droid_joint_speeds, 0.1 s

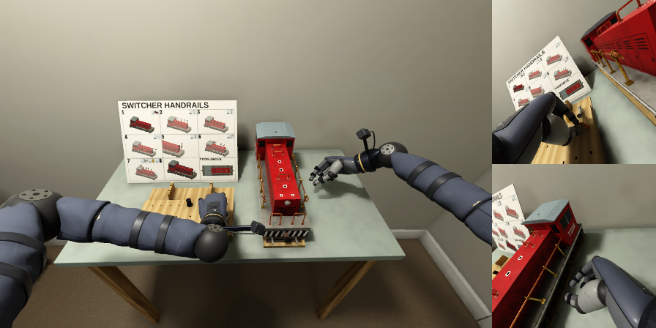R joints 62 51 -67 69 -62 56 -165, 615 -240 888, -30 75 -59, 95 14 -29, 4, tips 15 32 125, 16 60 125, 6 43 74, -10 40 66, -21 39 59. L joints 74 28 -108 117 6 -91 111, 525 63 843, 40 0 -92, -91 -13 -40, 0, tips 15 -41 124, 16 -55 125, 6 -44 66, -9 -41 60, -21 -40 54. Torso joints 655. Base. Camera 135 -2 1375, 76 -2 -65, -2 -100 0

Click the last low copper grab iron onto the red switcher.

[0.00, 0.00, 0.00, 0.00, 0.00, 0.00, 0.00, 0.95, 0.000, 0.000, 0.000, 0.000, 0.000, 0.000, 0.000, 0.000, 0.000, 0.000, 0.000, 0.000, 0.000, 0.000, 0.000, 0.03, 0.01, 0.05, 0.04, 0.05, -0.03, -0.04, 1.00, 0.000, 0.000, 0.000, 0.000, 0.000, 0.000, 0.000, 0.000, 0.000, 0.000, 0.000, 0.000, 0.000, 0.000, 0.000, 0.000, 0.000, 0.000, 0.00]
